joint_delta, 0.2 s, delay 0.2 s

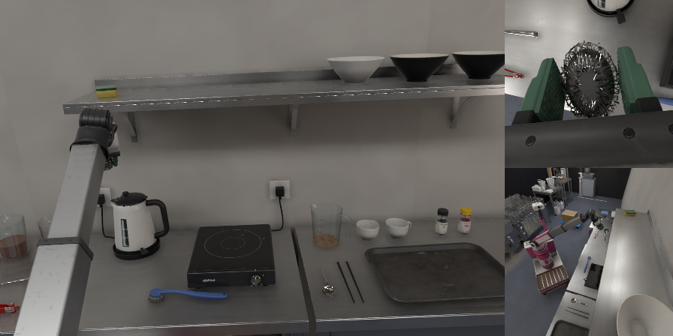R joints -47 125 224 239 12 -86 165, 555 708 450, 27 58 -77, 90 -43 0, 50. Camera 43 -448 804, 66 68 -32, 70 -71 -4

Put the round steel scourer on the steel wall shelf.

R522538523522502461504496
